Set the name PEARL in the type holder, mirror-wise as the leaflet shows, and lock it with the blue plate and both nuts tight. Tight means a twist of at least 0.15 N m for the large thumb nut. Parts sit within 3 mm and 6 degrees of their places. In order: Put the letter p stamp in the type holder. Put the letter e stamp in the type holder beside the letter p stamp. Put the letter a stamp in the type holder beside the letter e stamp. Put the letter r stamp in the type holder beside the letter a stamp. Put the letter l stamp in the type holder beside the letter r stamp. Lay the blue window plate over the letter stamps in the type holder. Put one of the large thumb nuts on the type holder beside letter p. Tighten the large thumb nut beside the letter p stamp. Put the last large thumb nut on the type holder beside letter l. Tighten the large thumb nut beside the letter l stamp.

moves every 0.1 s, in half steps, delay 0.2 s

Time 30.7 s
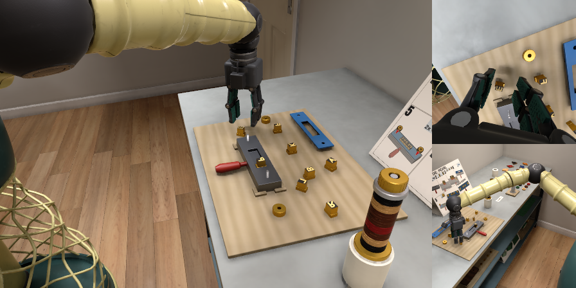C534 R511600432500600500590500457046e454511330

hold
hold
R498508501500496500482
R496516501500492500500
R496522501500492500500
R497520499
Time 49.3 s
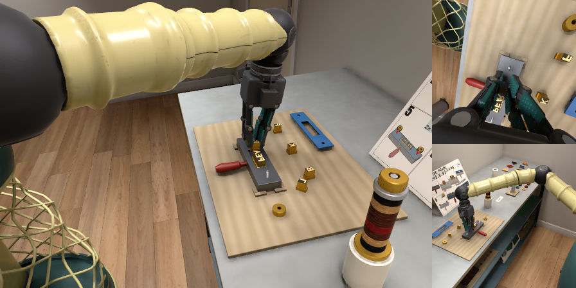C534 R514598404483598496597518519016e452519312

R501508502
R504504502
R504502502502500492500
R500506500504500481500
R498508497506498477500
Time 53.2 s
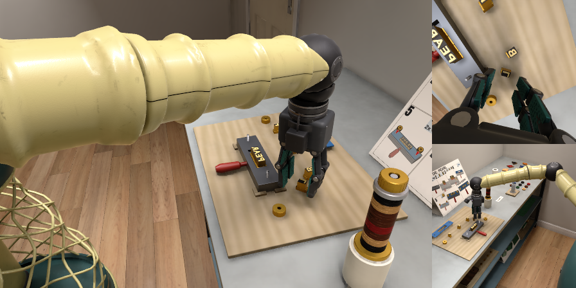C534 R533601368500600500582501443046e443517292

hold
hold
R499498503
R501498504
hold
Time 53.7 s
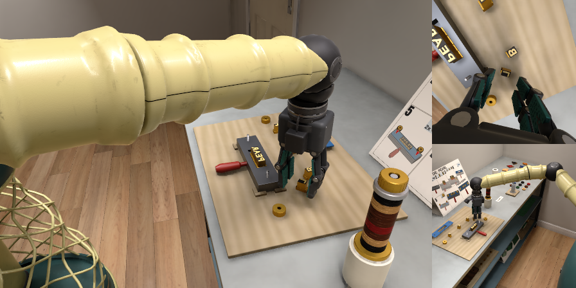C534 R533601368500600500582500443046e443517292

hold
R498500501
hold
R498500501500500500478
R497502499
R497506499
R499512498
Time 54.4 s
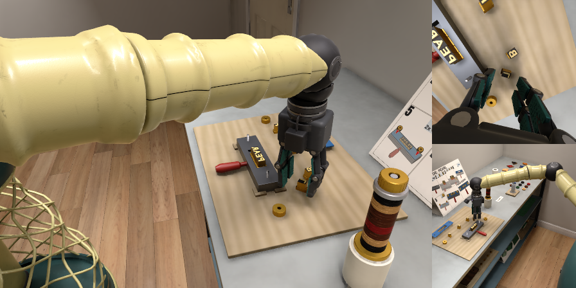C534 R533601369500600500582500443041e443517292

R500516500
R498516501
R498514501
R500510500
R501504502500500500476
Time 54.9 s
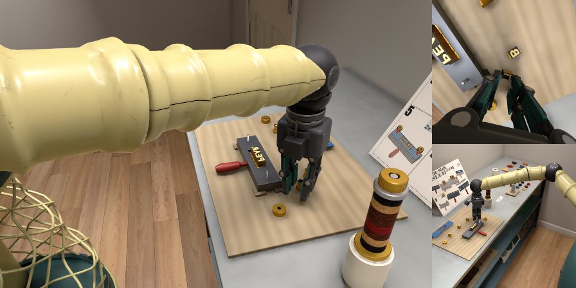C534 R532605368500600500582500443024e444518292

hold
hold
hold
R500492500
R500476500
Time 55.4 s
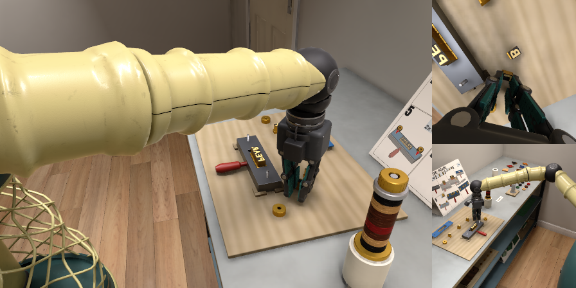C534 R532606368500600500582500443016e444519292

R498456501500502500500
R499438503
R496440508498510501500
R491462518497530499500
R483486533496552498500
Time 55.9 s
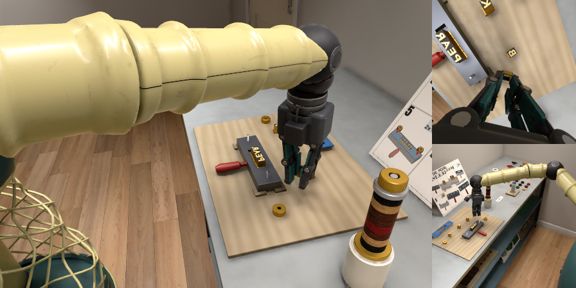C534 R532596369500600500581500441016e443515292

R479496543495572496500e502462532
R476496550495584496500e503456541
R474496554493590497500
R472498555494592499500
R470500556493596500500
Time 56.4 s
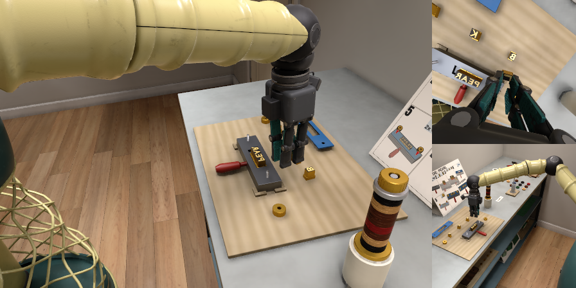C534 R527593379501600496533496406016e443505299

R470498556493598500500
R470498559492598503500
R470498559493598504500
R471500558494598506500
R473500557496596505500
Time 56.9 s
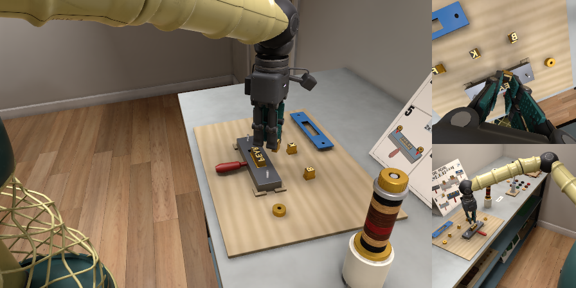C534 R518592396492599491438488422016e446495318

R476506550498584504500
R481512539498566504500
R488522522499540503500
R495526511501518502500
R498516504
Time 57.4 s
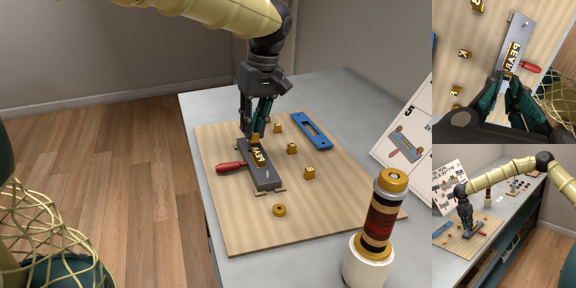C534 R513595407484599496404483476016e447493327

R498504501
hold
hold
hold
hold
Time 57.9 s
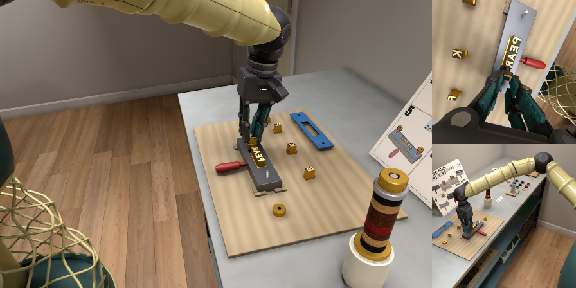C534 R513598408483599497403483480016e448494328

R500500500
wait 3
R501504494
R502508492
R503512493
R503512498
R504508499
R506504501499500496500
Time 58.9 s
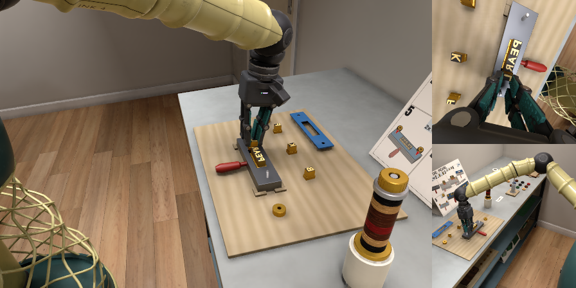C534 R513599407483599497403483480016e448495327

R501504502501500487500
R498506501504500478500
R497510499506500477500
R497508499504500481500
R498506501502500489500
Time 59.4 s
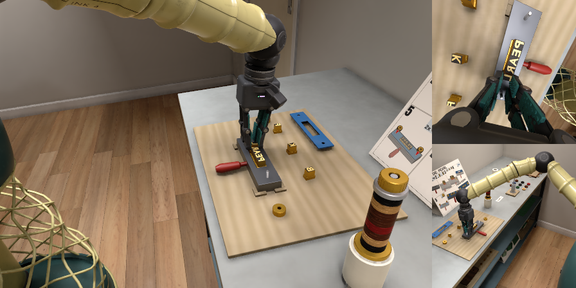C534 R513601407494600498402494481016e446492325

hold
hold
R500500500500500500500
hold
hold
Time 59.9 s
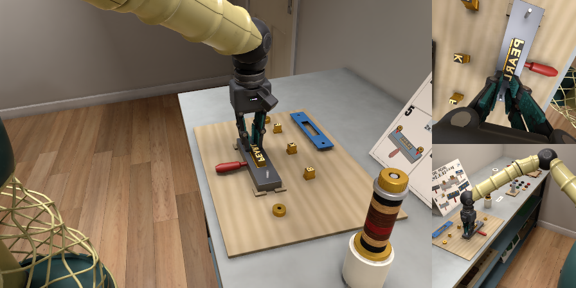C534 R512602407500600500402500481016e445490324

hold
R500500500500500500515
R500500500500500500508
hold
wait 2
R501484502
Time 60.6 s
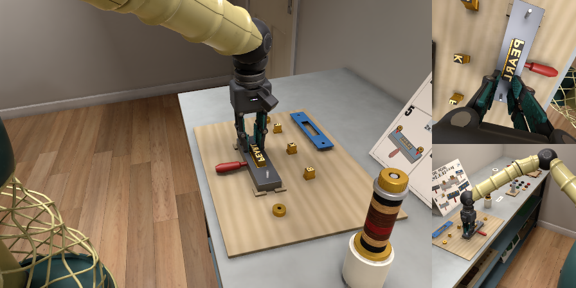C534 R513602407500600500402500481024e445490324

R502466503500498500534
R512460507
R528468513500500500500
R558482526
R586494538
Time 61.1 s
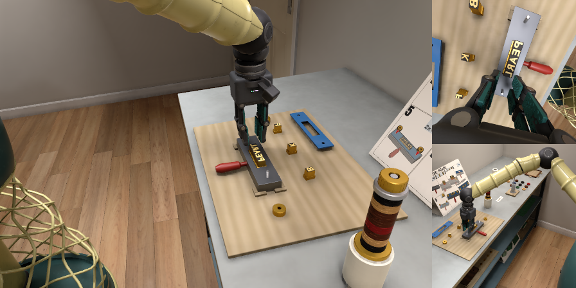C534 R514597407501600500402501480036e444488324

R603504549500502500500
R610508556
R607522556
R598540552
R571546537
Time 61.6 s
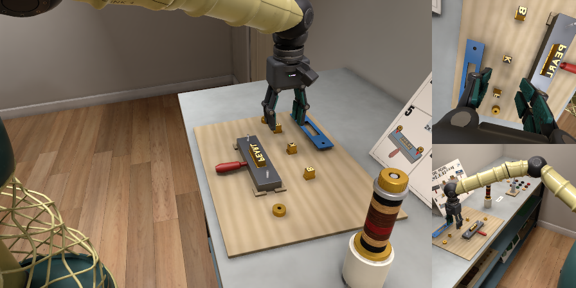C534 R537595418499600500402499481058e452501341

R543540521
R520522508
hold
hold
hold
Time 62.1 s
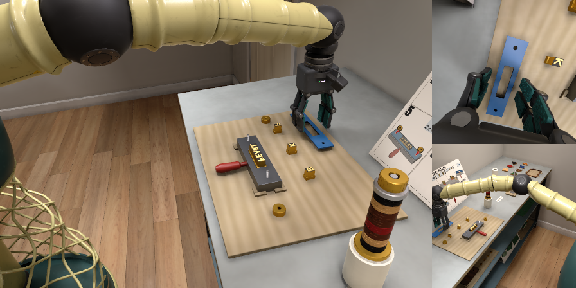C534 R553604426500600500402500481058e457520360

R500508500502500499493
R502516499
R499514498500500500500
R498506501
R498500501
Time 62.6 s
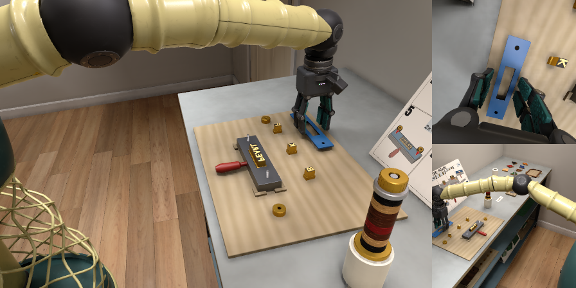C534 R553606426500600501402501481051e457520359

R500500500500500500460
R500500500500500500460
R500500500500500500461
hold
R500498500
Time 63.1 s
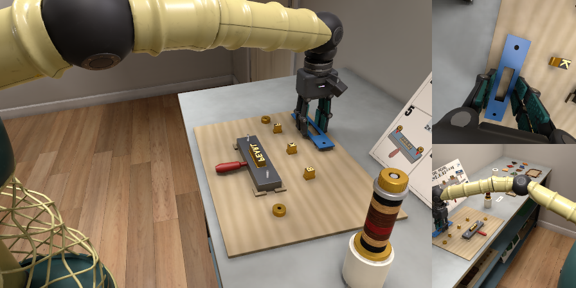C534 R553607426500600500402500481039e457520359

R498482501
R498464501
R494446499
R487446492
R471464474
R447484454
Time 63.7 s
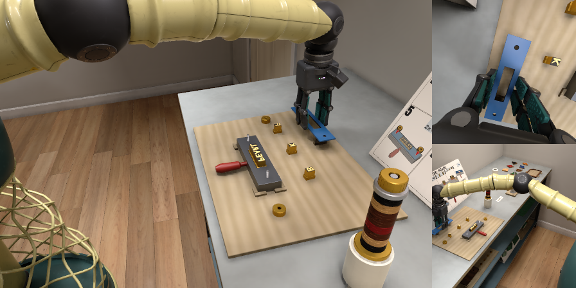C534 R553600426501600500402501481039e456517359

R427496441
R417498433
R413500431
R413500431
R414500430
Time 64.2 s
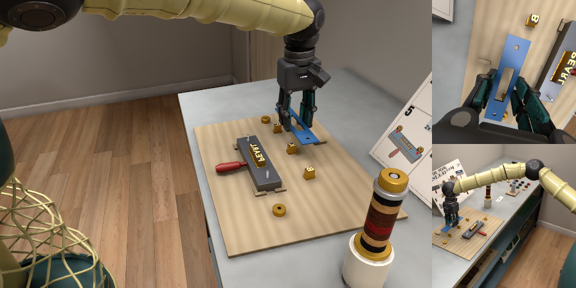C534 R538596414502600500402502481039e451501338

R422500434
R440506451
R463510470
R483508485
R495502496
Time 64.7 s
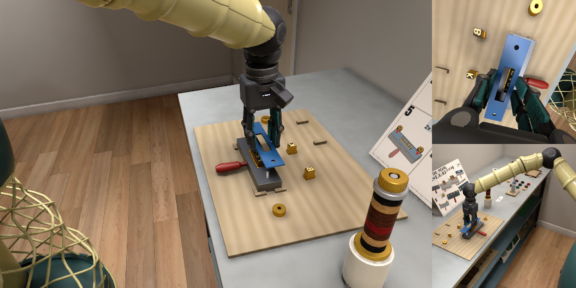C534 R516596396501600501402501481039e442488314

hold
hold
R501502502500498500500
R501506502
R501508502
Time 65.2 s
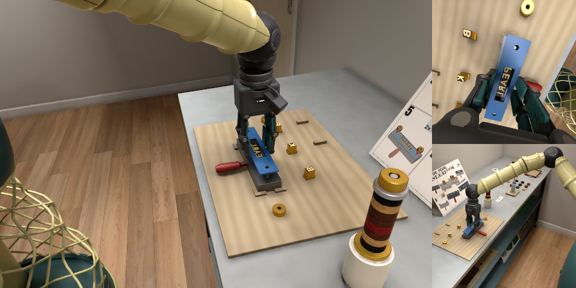C534 R515597395500600500402500481039e441488314

R500506500
R500504500
R499502503
hold
hold
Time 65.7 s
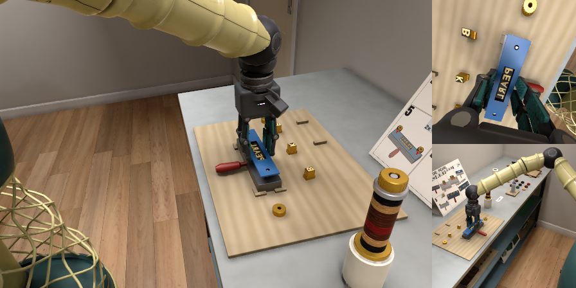C534 R515599395500600500402500480039e442489314

R498500501
R500502500
R500504500
R500508500
R500510500
R501510502
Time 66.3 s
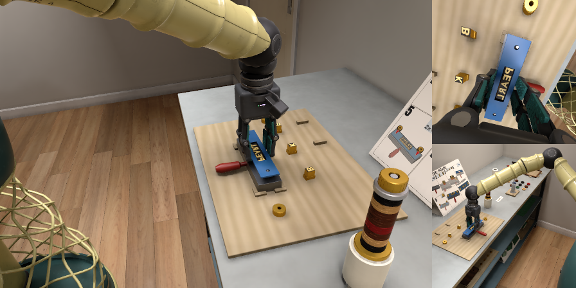C534 R515600395500600500402500480039e442490314

R501510502
R501510502
R501508502
hold
R501500502
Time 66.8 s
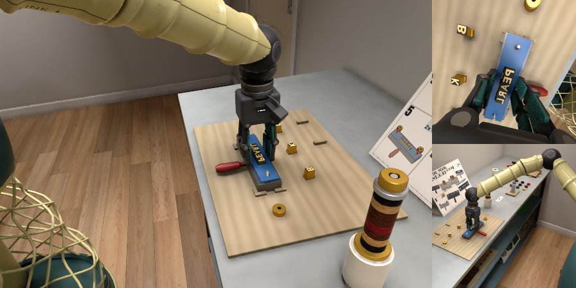C534 R515603395500600500402500480039e443491315

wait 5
R500500500
hold
hold
hold
R501500502500500500515
R501500502500500500507
hold
hold
R498492501
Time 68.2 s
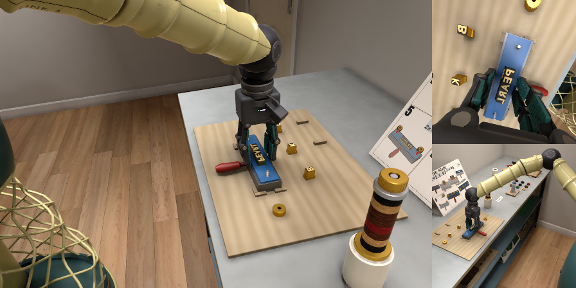C534 R515603395500600500402500480047e443491315

R500474500
R501462497500494500500
R501464490500484500500
R503474479500466500500
R507488464500438500500
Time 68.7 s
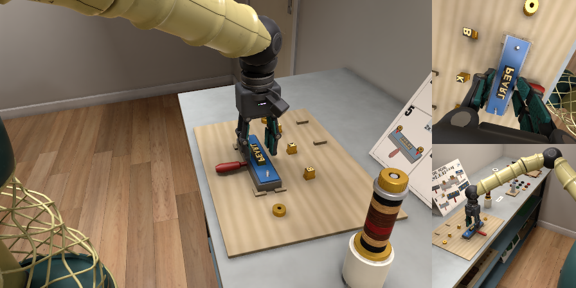C534 R515598395500600500402501479046e442489314

R509496456500416500500
R509502448500406500500
R509502448500402500500
R509500448500402500500
R509500448500404500500
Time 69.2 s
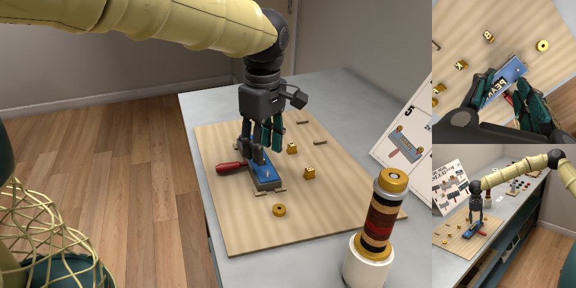C534 R517595385500600501432501426046e440494302

R509500448499404498500
R508502447497404499500
R507500449500404500500
R510504450500404500500
R508524451500408500500
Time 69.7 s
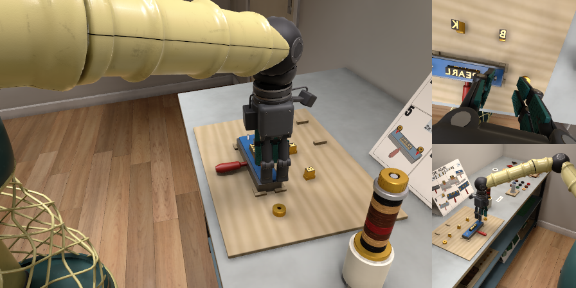C534 R519595371500600500517500402046e437503289

R507542457498418501500
R506544469498442501500
R504534485500466500500
R499518496500484500500
hold
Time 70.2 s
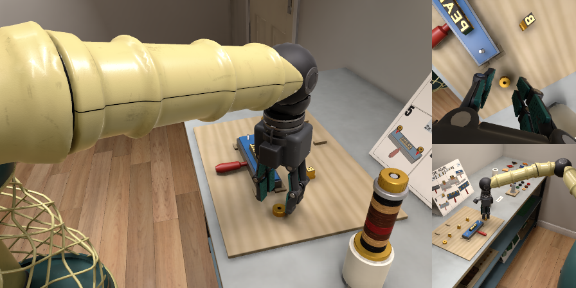C534 R521602358499600500581501441046e436512281

hold
hold
R498506501499500498488
R498512501
R498516501
